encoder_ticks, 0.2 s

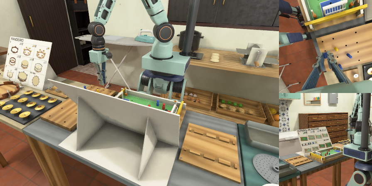R joints 58 25 18 126 -14 31 -118, 316 -255 904, 0 0 -100, 100 -1 0, 12. Torso joints 379. Base. Camera 960 274 1296, -79 -36 -50, -42 91 1
2704,2331,2252,3482,1885,2398,701,12,379,0,0,2048

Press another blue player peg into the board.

2699,2280,2278,3489,1914,2444,706,0,379,0,0,2048
